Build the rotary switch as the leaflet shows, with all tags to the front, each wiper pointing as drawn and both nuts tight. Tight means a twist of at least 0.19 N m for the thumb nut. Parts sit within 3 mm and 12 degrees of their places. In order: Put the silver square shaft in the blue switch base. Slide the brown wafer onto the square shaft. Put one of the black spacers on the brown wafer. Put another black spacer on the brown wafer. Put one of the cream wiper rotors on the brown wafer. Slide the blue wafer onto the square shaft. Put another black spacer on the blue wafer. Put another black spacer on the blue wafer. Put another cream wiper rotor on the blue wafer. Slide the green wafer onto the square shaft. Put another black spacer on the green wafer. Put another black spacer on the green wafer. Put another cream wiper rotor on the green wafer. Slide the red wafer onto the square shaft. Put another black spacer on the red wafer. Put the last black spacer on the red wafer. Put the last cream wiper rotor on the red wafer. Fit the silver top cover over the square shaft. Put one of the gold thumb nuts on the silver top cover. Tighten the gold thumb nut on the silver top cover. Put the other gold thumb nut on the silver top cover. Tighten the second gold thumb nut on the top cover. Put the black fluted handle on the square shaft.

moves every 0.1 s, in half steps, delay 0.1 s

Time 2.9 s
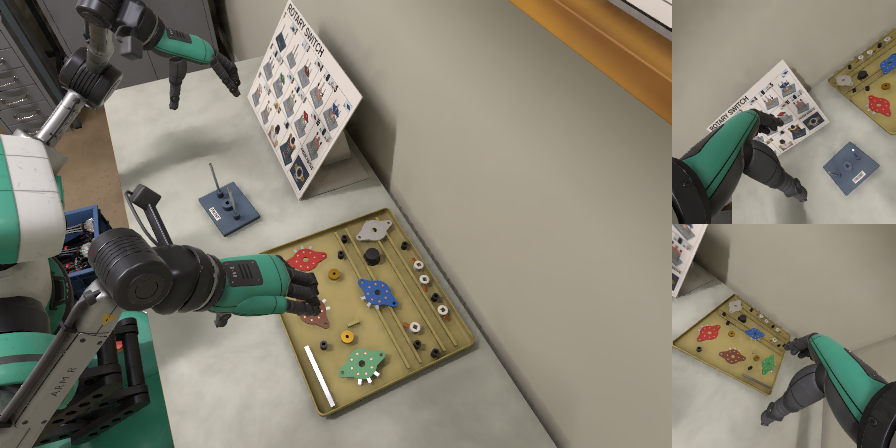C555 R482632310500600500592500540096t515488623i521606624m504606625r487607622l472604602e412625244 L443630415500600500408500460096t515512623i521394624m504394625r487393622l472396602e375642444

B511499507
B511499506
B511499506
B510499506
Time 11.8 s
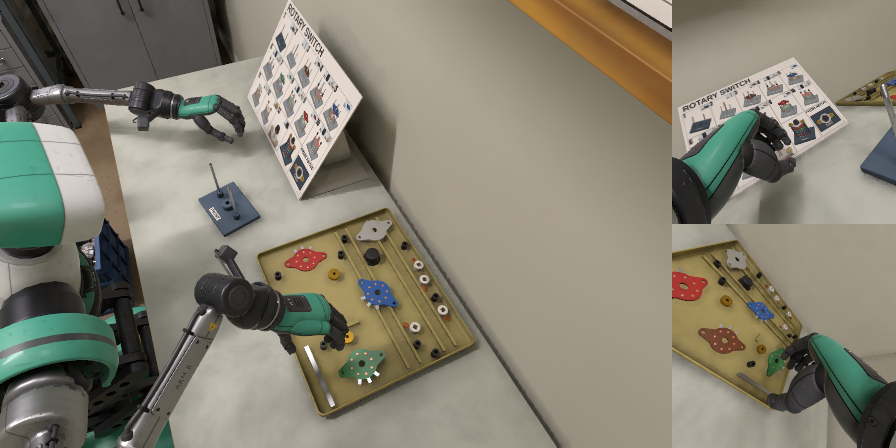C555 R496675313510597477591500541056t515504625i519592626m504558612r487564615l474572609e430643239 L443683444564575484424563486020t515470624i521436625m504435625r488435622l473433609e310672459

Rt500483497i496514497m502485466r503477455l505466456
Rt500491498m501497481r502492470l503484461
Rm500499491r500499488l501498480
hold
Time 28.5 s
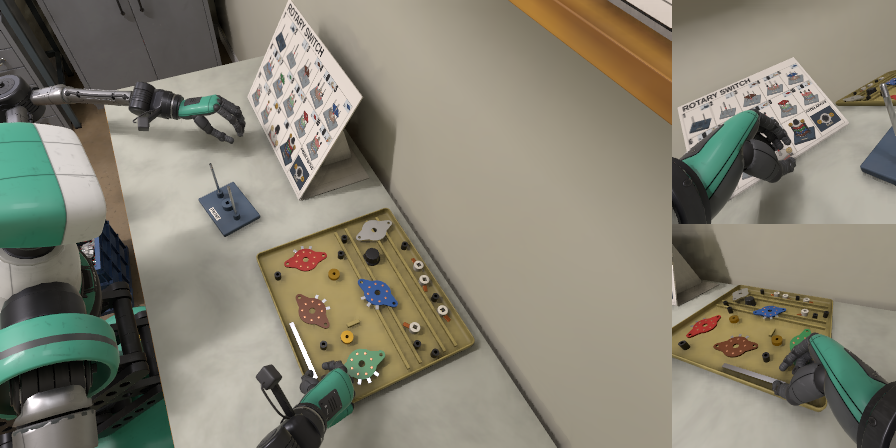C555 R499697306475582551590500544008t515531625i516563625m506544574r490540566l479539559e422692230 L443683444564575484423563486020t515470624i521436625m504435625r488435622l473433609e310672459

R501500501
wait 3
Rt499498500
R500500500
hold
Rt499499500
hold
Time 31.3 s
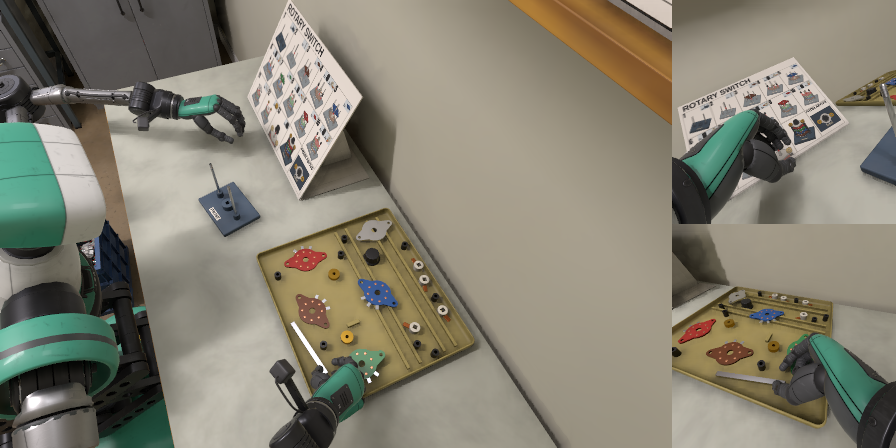C555 R503697308475582552590500544008t515531625i516563625m506544574r490540566l479539559e426687231 L443683444564575484424563486020t515470624i521436625m504435625r488435622l473433609e310672459

hold
hold
Rt499500500
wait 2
R499496501
hold
R499496501500496500500
R497496500500492500500
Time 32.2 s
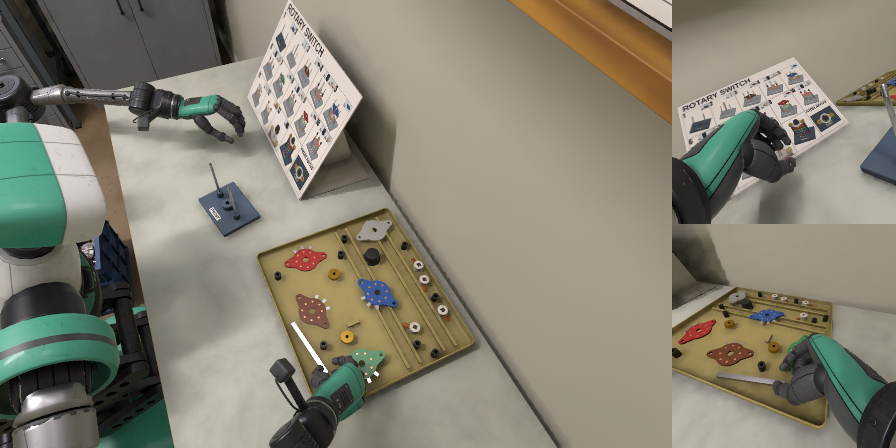C555 R503697308475582551590500544008t514531625i516563625m506544574r490540566l479539559e426687231 L443683444564575484423563486020t515470624i521436625m504435625r488435622l473433609e310672459

R494496497500488500500t501500500
R490498496500486500500
R487500496500486500500
R489502497500486500500
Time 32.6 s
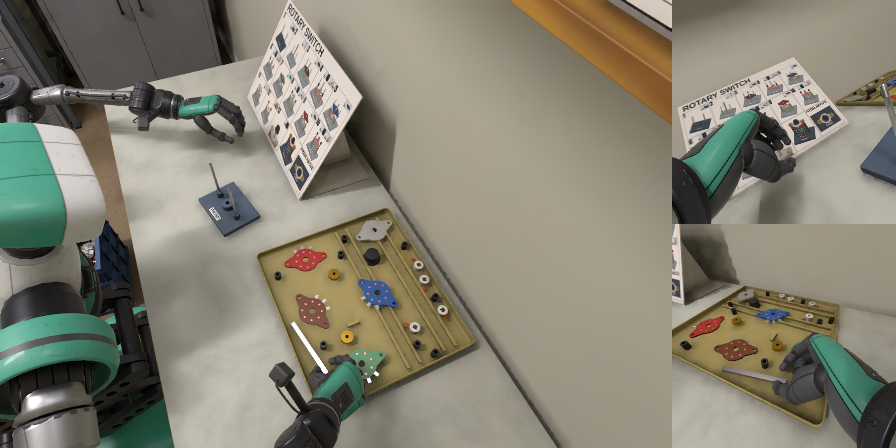C555 R502696307470582549586500552008t515531625i516563625m506544574r490540566l479539559e427686231 L443683444564575484424563486020t515470624i521436625m504435625r488435622l473433609e310672459

R491504497500488500500
R496504499500492500500
R497504500
R499504501
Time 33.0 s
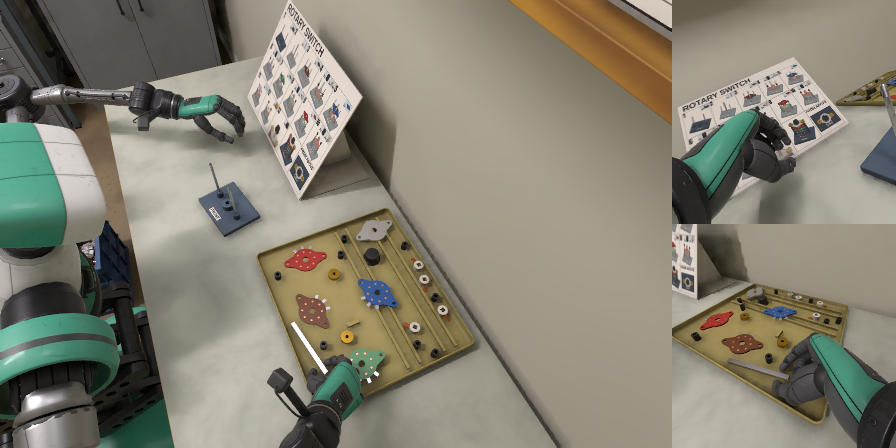C555 R500697307467582547582500558008t515531625i516563625m506544574r490540566l479539559e427685231 L443683444564575484423563486020t515470624i521436625m504435625r488435622l473433609e310672459

hold
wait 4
R499500499
R500502500
R501502499
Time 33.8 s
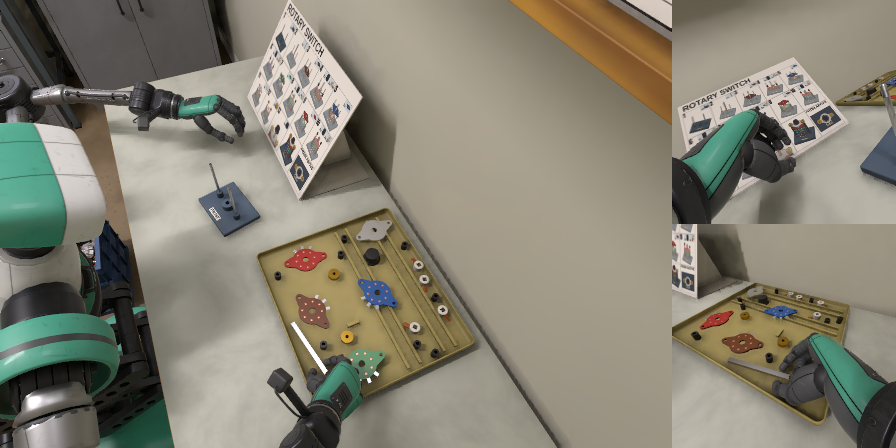C555 R500698307467582547582500558008t515531625i516563625m506544574r490540566l479539559e427686231 L443683444564575484423563486020t515470624i521436625m504435625r488435622l473433609e310672459

R501502499
R499502499
R500504500
Rt499499500
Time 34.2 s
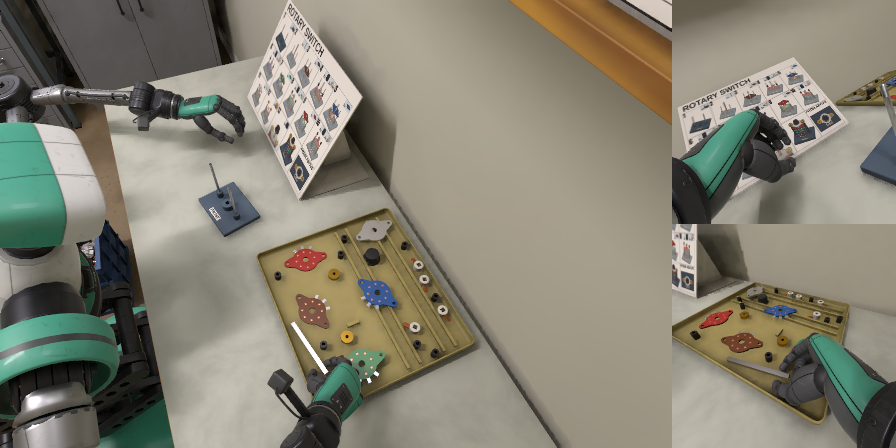C555 R500698307467582547582500558007t516531624i516563625m506544574r490540566l479539559e427686231 L443683444564575484424563486020t515470624i521436625m504435625r488435622l473433609e310672459

R500500500
hold
Rt498499500
Rt498499500
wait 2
R499500501t499503500i500498500
R499502501t499505500i500497500
Ri500497500
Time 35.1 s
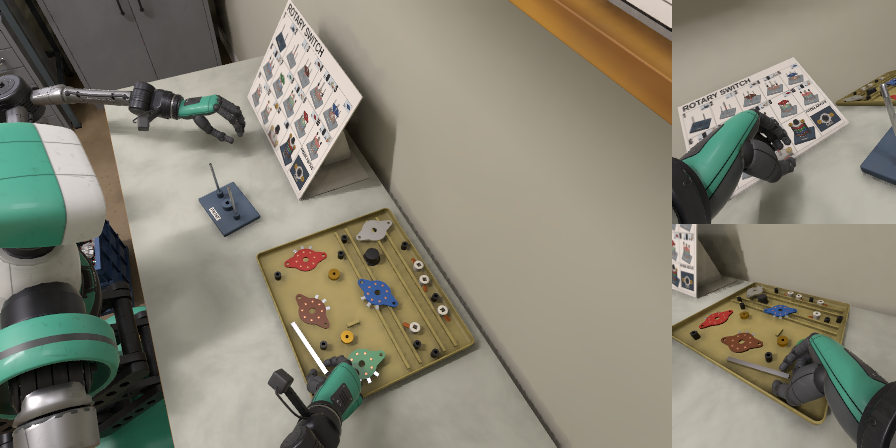C555 R500698307467582547582500558008t515531624i516563625m506544574r490540566l479539559e427686231 L443683444564575484424563486020t515470624i521436625m504435625r488435622l473433609e310672459

Rt499505500i500496500
Rt499505500
Rt499505500i500496501
Rt499506499i501496500
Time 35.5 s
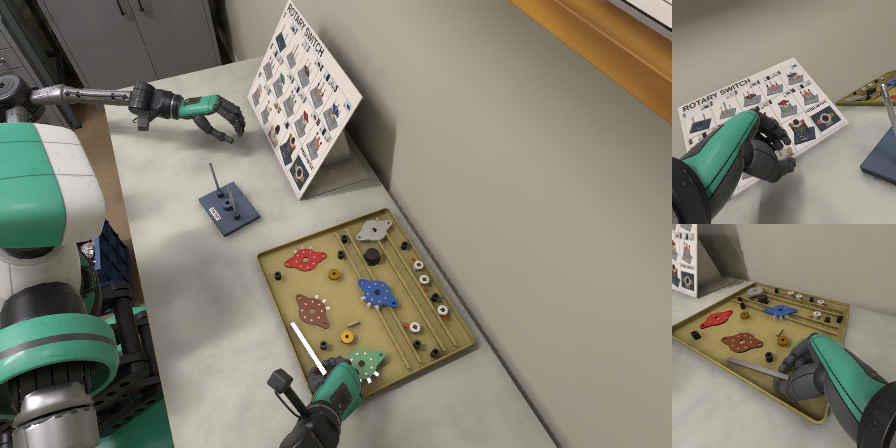C555 R500698307467582547582500558000t516536625i516558625m506544574r490540566l479539559e427686231 L443683444564575484424563486020t515470624i521436625m504435625r488435622l473433609e310672459

Rt499506499i501495500
Rt499507498i501494498m500500499
Rt500513495i502488495m500500497r500500497l500500498
Rt501518492i503483492l501500497
Rm500500497r500500497
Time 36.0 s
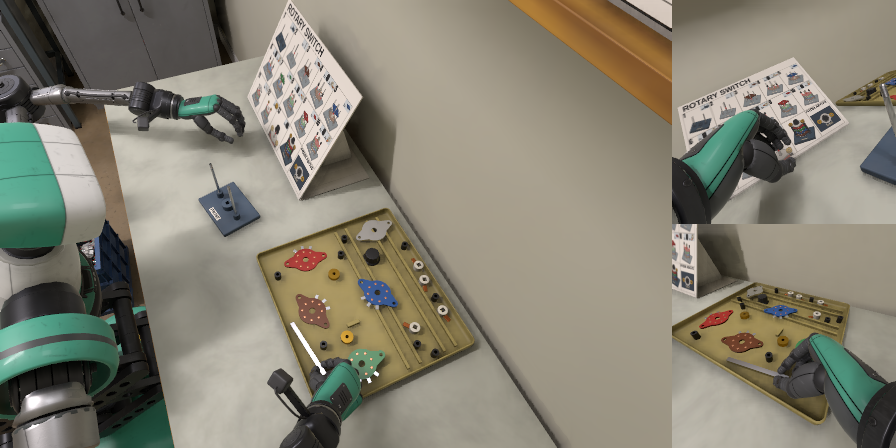C555 R500698307467582547582500558000t516539625i516556626m506544573r490540565l479539559e427686231 L443683444564575484424563486020t515470624i521436625m504435625r488435622l473433609e310672459

Rt500518493i502483493m500500497r500500497l501501497
Rt500517494i502485494m500500497r500500497
Rt500511497i502491497m500500497l500500498
Rt500508498i501494498m500500497r500501498l500501498
